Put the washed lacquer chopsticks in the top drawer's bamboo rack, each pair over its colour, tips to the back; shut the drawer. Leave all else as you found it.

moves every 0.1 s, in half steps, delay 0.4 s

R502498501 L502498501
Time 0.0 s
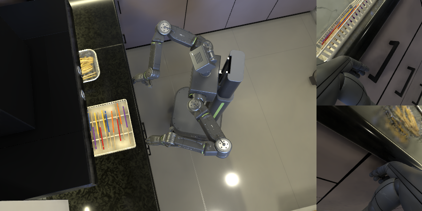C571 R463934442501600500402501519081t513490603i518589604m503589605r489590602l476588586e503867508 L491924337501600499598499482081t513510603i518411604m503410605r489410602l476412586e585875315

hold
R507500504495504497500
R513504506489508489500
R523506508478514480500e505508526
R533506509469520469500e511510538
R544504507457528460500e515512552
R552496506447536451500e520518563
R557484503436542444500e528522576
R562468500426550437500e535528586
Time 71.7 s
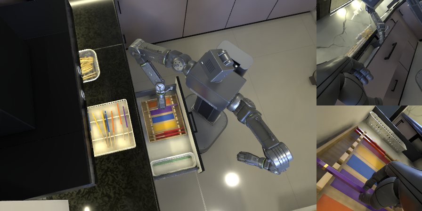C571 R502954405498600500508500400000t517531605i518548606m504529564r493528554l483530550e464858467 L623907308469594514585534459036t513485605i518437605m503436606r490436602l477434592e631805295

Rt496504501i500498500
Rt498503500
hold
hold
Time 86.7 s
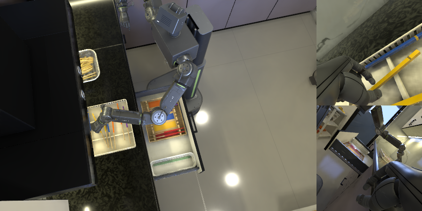C571 R440908540506594466516466407001t519527605i518552606m504529564r493528554l483530550e471814584 L401906356504600502589496545001t518473605i518448605m505471564r492472555l483470549e495868362

Lt500495500i499503500
Lt500493499i499504499
Lt500492498i499505498
Lt500491497i500506497
hold
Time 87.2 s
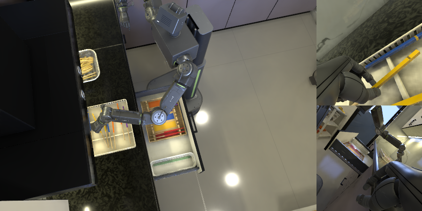C571 R440908540506594466516466407001t519527605i518552606m504529564r493528554l483530550e471814584 L401906356503600502589496545000t518470605i518452606m505471564r492472555l483470549e495868362

hold
hold
L506486501
L510472499
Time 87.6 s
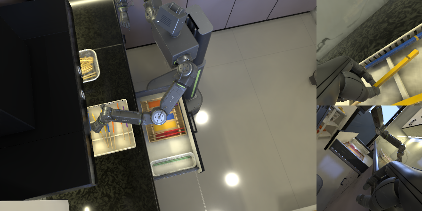C571 R440908540506594466516466407001t519527605i518552606m504529564r493528554l483530550e471814584 L401906356503600502589496545000t517468605i517452606m505471564r492472555l483470549e495868362

L525452502500506500500
L545440504500514500500e539478465
L577438508498528501500e573468444
L607446512498538501500e601466434
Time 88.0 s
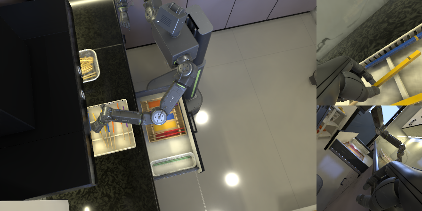C571 R440908540506594466516466407001t519527605i518552606m504529564r493528554l483530550e471814584 L401905356504600502589496545000t517467605i518451606m505471564r492472555l483470549e495868361

L631464516499546498500e625472435
L645480517500552497500e638476444
L650490518500554497500
L652496516500554500500
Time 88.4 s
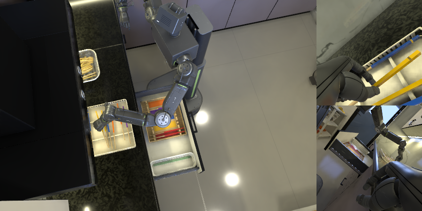C571 R440908540506594466516466407001t519527605i518552606m504529564r493528554l483530550e471814584 L408897357503600500593497538000t517467605i518451606m505471564r492472555l483470549e500865357

L653500521500554500500
L654504525500554500500
L656508531499554498500
L656512534499554498500
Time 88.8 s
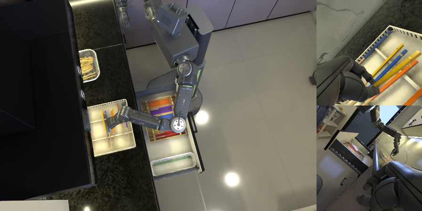C571 R440908540506594466516466407001t519527605i518552606m504529564r493528554l483530550e471814584 L430893359502600498599498512000t517467605i518451606m505471564r492472555l483470549e521861347

L656514534499554498500
L656516531500554500500
L653522531501554502500
L650528533501552502500
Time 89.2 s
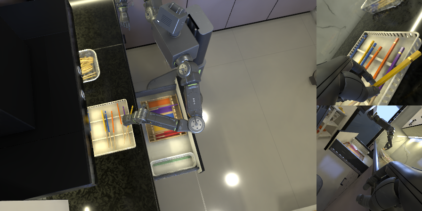C571 R440908540506594466516466407001t519527605i518552606m504529564r493528554l483530550e471814584 L454894362501600496599499483000t517467605i518451606m505471564r492472555l483470549e545853344

L642538535501552502500
L632548536504552502500
L618562532504552502500
L603574526507552502500
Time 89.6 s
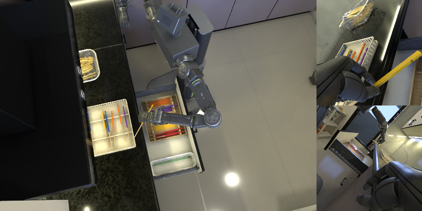C571 R440908540506594466516466407001t519527605i518552606m504529564r493528554l483530550e471814584 L475896366499600494591498458000t517467605i518451606m505471564r492472555l483470549e566837347

L585590520507552502500
L567602517508554501500
L547612516508554501500
L530616511507552499500
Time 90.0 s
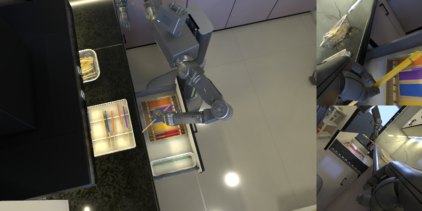C571 R440908540506594466516466407001t519527605i518552606m504529564r493528554l483530550e471814584 L496903371496600496576500434000t517467605i518451606m505471564r492472555l483470549e576823354

L518620509509550498500
L509620505507548496500
L503612503506540498500
L500598500504530499500
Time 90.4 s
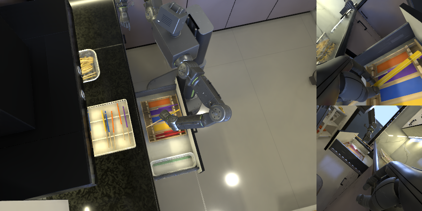C571 R440908540506594466516466407001t519527605i518552606m504529564r493528554l483530550e471814584 L508921374495600502551504414000t517467605i518451606m505471564r492472555l483470549e575829352

L500578500502518499500
L502558499500510500500
L502536499
hold
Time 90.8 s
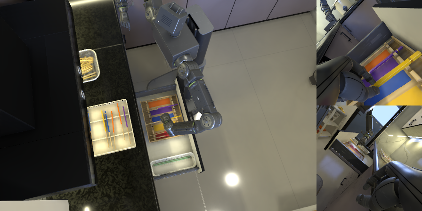C571 R440908540506594467516466407001t519527605i518552606m504529564r493528554l483530550e471814584 L509939375497600508528508404000t517467605i518451606m505471564r492472555l483470549e565844347

hold
hold
hold
hold
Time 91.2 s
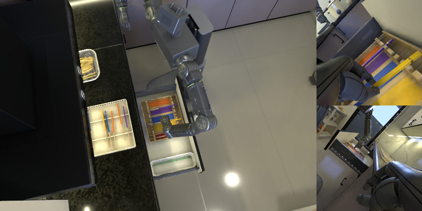C571 R440908540506594466516466407001t519527605i518552606m504529564r493528554l483530550e471814584 L509949375497600509522509403000t517467605i518451606m505471564r492472555l483470549e560853347

hold
hold
L500498500
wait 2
L505502496500496500500
L511506491500492500500
L512512490500490500500
L512514490500492500500
L508516494
